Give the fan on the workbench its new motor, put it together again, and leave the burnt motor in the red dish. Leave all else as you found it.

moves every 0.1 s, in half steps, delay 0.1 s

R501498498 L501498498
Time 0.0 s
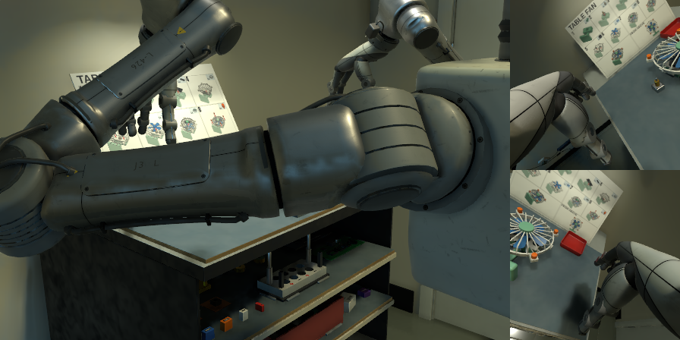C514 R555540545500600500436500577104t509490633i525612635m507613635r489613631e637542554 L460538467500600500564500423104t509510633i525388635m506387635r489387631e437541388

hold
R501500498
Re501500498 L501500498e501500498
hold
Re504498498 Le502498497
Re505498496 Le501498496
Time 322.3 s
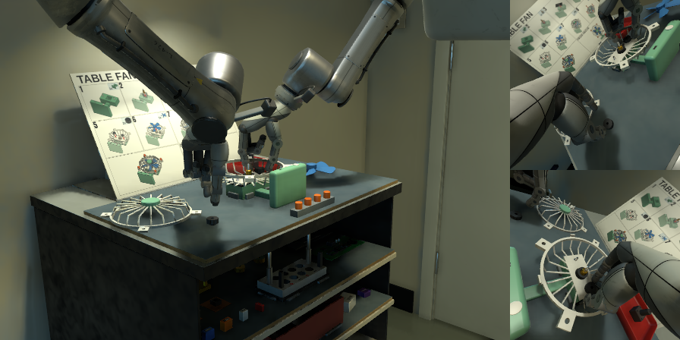C514 R503571536499600500400499505012t515531634i516570636m506547579r489543571e593463550 L481569482500600500538500407019t514474634i516425635m507454580r489456571e440468406

R501498498t500499500i501494500
Rt500501500i500498500
R501498498500512500500t501508497i501492497m500500499r500501499e485496496
R501500498500554500500t502516496i502486495m500500496r500500497
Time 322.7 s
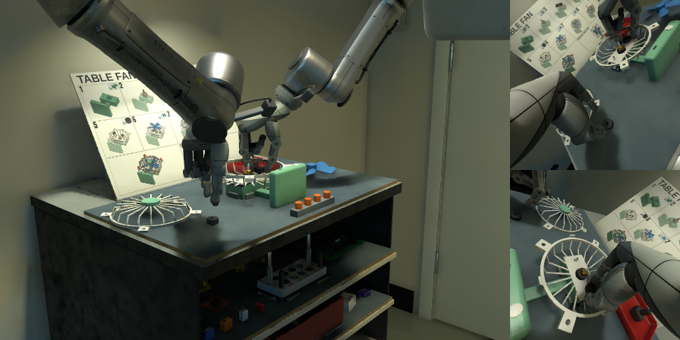C514 R503571536499600500400499506009t515531635i517566636m507547580r489543571e593463550 L481569482500600500538500407019t514474634i516425635m507454580r489456571e440468406

R501498498500596500500t502520494i503482493r500500497
R503496500501616498500t502520494i503484494m500500496r500500497e447512477
R501498498501620498500t502520494m500500497r500500497e432520467
R502498497501622498500t502520494m500500497r500500497
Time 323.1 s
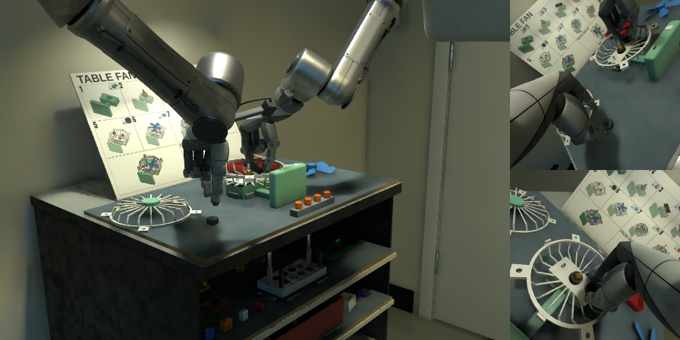C514 R503571537499600499420500560007t516532634i518563635m507547576r489543568e587463548 L481569482500600500538500407019t514474634i516425635m507454580r489456571e440468406

R502498497502620497500t502520493m500500497r500500497e427538454
R501498498502620497500t502520493m500500497r500501497
R501498496502610497500t502519494m500500497r500501497e432540447
R501498496502566497500t502520494m500500497
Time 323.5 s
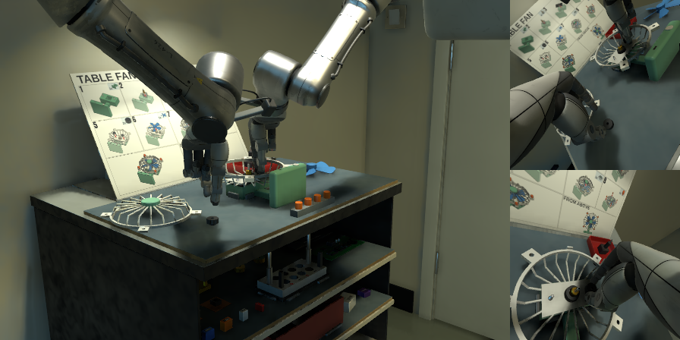C514 R503571537499600499497501600007t516532634i518563635m507547572r489544564e574471540 L481569482500600500538500407019t514474634i516425635m507454580r489456571e440468406

Rt502519494m500500497r500501498
hold
Rt503519494i502483494m500501498r500501499
Rt502513496i501488496m500501499
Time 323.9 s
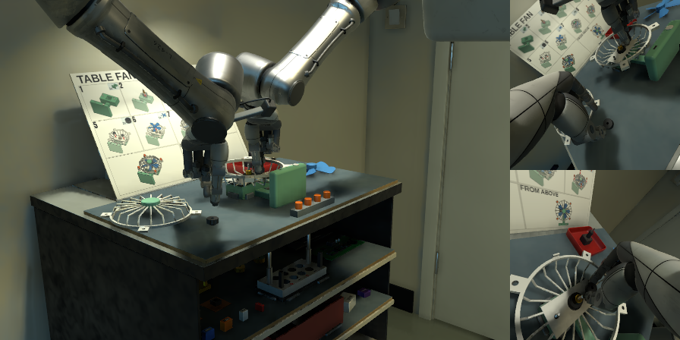C514 R504571536500600500526500597006t516533634i518564635m507547569r489545561e569473536 L481569482500600500538500407019t514474634i516425635m507454580r489456571e440468406

Rt500504499i500496499m500500501
R500498500500490500500t500499500i501500500r500499501
R500498500500446500500i501500500
R500496500500404500500t500499500i500501500e546466538
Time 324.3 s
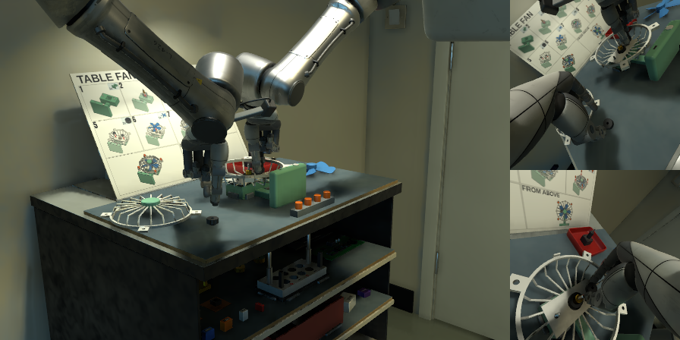C514 R503571536500600500523500597008t516532634i518566636m507548569r489545561e569473536 L481569481500600500538500407019t514474634i516425635m507454580r489456571e440468406

R503494500499384502500e559456545
R503492500499380502500t500497500i500503500
R504494498499378502500e569464541
R504498498497378500500
